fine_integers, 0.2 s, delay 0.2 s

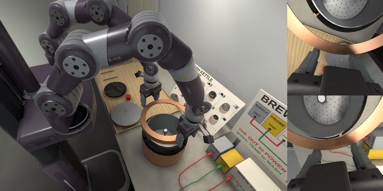R 454 -345 233, 1 0 -100, 98 18 1, 71. L 405 -93 233, -1 1 -100, -98 -18 0, 70. Base. Camera 151 -585 819, 29 65 -70, 91 -40 0
45363,-34477,23257,20020,24084,149,7061,40545,-9254,23275,-24101,20036,221,6992,0,0,0

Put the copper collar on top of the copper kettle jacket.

44522,-36488,19135,20113,24101,52,7023,40024,-11766,19199,-24144,20178,23,6958,-1,3,0
